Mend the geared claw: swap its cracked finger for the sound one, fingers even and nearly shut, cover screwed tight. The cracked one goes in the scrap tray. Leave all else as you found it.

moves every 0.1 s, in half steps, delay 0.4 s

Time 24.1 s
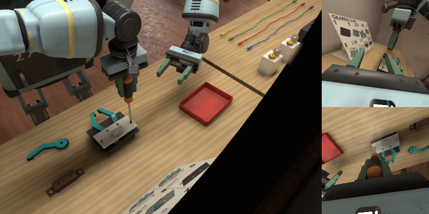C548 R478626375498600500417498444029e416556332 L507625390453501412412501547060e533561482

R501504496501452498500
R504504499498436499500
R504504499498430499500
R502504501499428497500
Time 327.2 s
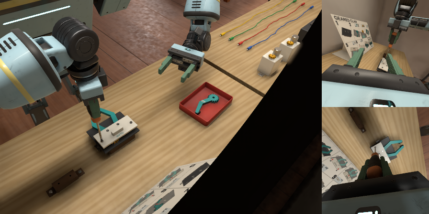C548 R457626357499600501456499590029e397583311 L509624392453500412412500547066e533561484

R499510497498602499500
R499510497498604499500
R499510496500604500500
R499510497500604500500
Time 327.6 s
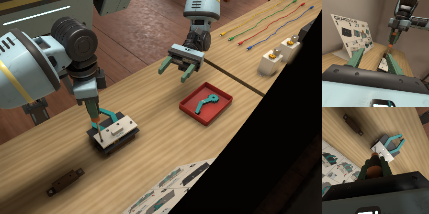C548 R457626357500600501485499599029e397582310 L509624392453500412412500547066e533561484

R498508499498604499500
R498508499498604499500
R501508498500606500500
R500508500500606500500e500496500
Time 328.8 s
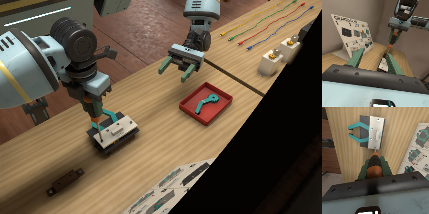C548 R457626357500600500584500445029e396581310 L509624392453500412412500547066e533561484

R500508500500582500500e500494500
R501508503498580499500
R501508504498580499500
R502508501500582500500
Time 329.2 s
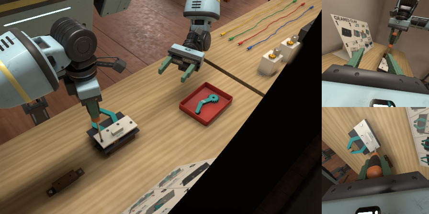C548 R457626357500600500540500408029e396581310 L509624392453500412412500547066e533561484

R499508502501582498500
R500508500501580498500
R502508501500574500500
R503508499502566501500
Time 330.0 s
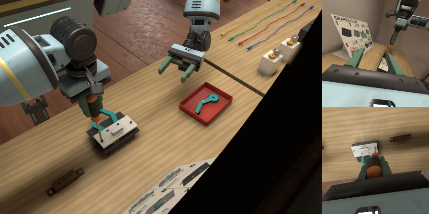C548 R457626357500600499431499427029e397580310 L509624392453500412412500547066e533561484

hold
hold
hold
R500504500
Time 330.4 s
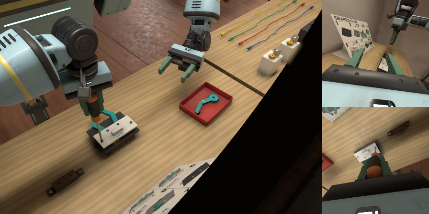C548 R457626357499600499411499454029e397579310 L509624392453500412412500547066e533561484

R500500500
R500494500
R500488500
hold
R500492500500496500500
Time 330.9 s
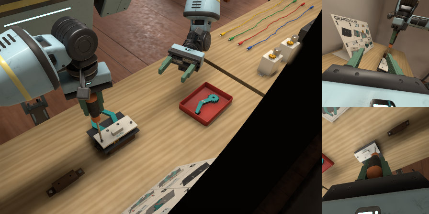C548 R457626357499600499410499455029e397579310 L509624392453500412412500547066e533561484

R499500502500478500500
R499502502500456500500
R499502502500428500500
R500500500500406500500
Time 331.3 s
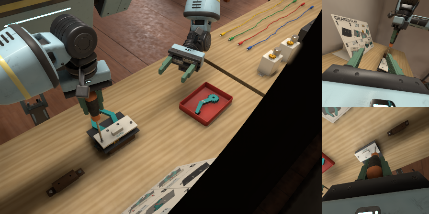C548 R457625357500600499410499456029e397579310 L509624391453500412412500547066e533561484

R499500497500396500500
R499500497500396500500
R499500497500394500500
R499500497500398500500
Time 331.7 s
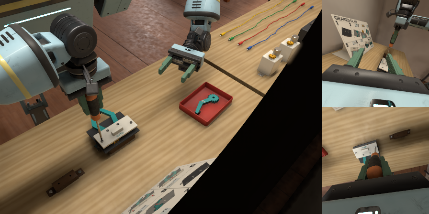C548 R457625357500600499429499430029e397579310 L509624391453500412412500547066e533561484

R498500499500418500500e500496500
R500500500500440500500
R500498500500466500500
hold
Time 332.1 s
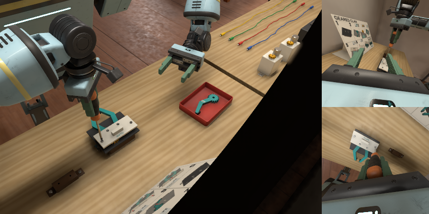C548 R457625357500600499498499400029e396581310 L509624392453500412412500547066e533561484

hold
hold
R502500501
R502502501
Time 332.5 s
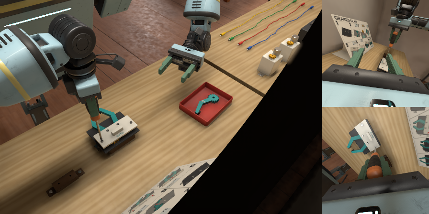C548 R457625357501600499543499410029e396580310 L509624392453500412412500547066e533561484

R502504501
R501506498
R501508498
R500508500
R502508501
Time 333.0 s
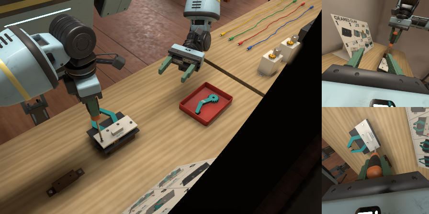C548 R457625357501600499544499410029e396580310 L509624392453500412412500547066e533561484

R502510501
R502512501
hold
hold
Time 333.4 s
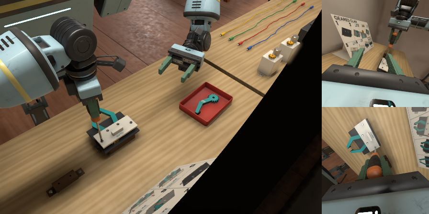C548 R457626357500600499544499410029e396581310 L509624392453500412412500547066e533561484

R500510500501512498500
R500510500501524498500
R500510500501540498500
R504512501500552500500
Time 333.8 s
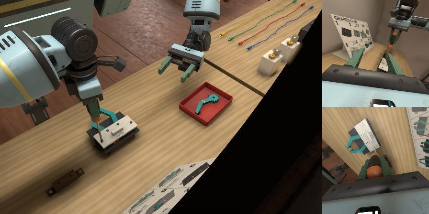C548 R457626357500600499544499410029e397581310 L509624392453500412412500547066e533561484

R504512501500556500500
R501512498501558498500
R498512499501558496500
R503512499501558498500
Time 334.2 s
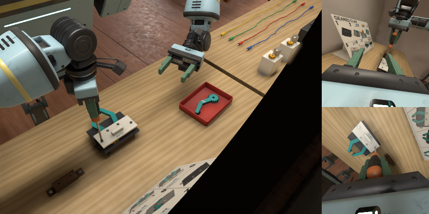C548 R457626357500600499524499403029e396581310 L509624392453500412412500547066e533561484

R504512499500558500500
R503512499501558498500
R503512499501558498500
R503512499501560498500
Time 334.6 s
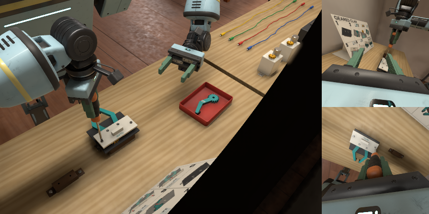C548 R457626357500600499489499401029e397581310 L509624392453500412412500547066e533561484

R503512499501560498500
R502510501499558497500
R502510501499558497500
R503510499501556498500
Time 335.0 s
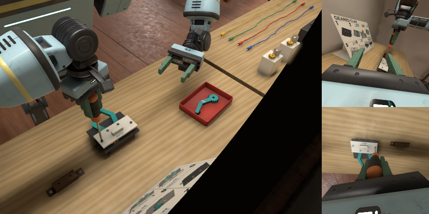C548 R457626357499600499446499416029e397581310 L509624392453500412412500547066e533561484

R503510499501548498500
R503510499501536498500e496498499
R502510501499520497500
R501510498501510498500
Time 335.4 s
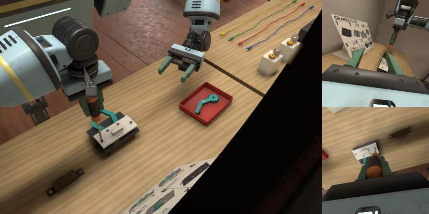C548 R457626357499600499417499445029e397581310 L509624392453500412412500547066e533561484

hold
hold
R502512501499510497500
R502512501499520497500
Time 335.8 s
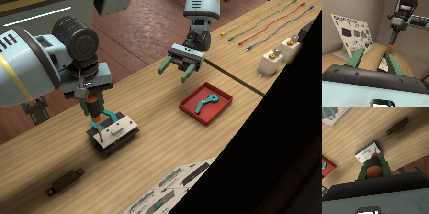C548 R457626357499600499407499462029e397580310 L509624392453500412412500547066e533561484

R503510499501530498500
R503510499501538498500
R503512499501542498500
R503512499501544498500
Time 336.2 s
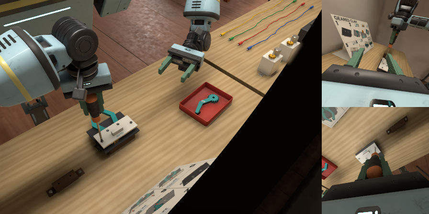C548 R457626357499600499406499466029e397580310 L509624392453500412412500547066e533561484

R503512497501544498500
R503512497501544498500
R503512499499542497500
R501512498499542497500
